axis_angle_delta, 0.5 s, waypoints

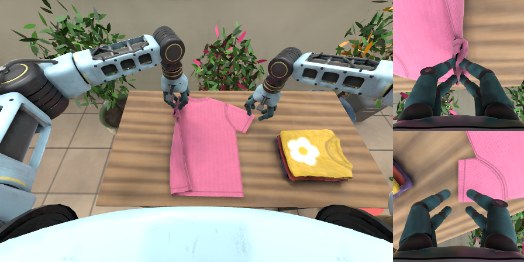R 490 -241 71, 0 0 -100, 53 85 1, 27, tips 18 -22 131, 19 22 131, -19 22 131, -19 -22 131. L 504 71 115, 1 0 -100, 9 100 0, 0, tips 19 6 132, 19 -9 133, -19 -8 133, -19 8 133. Base. Head 0 60. Camera 121 -1 569, 49 0 -87, 0 -100 0

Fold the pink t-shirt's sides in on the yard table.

right gripper: 2.7; thumb: 0.0 0.0 0.0; index: 0.0 0.0 0.0; middle: 0.0 0.0 0.0; ring: 0.0 -0.1 0.0
left position: 0.0 1.8 1.2; rotation: -0.01 0.00 1.00 5.1; thumb: 0.0 -2.5 -1.6; index: 0.0 3.6 -2.6; middle: 0.0 3.7 -2.5; ring: 0.0 -3.8 -2.7
base: 0.0 0.0 0.0
head: -0.1 -0.1
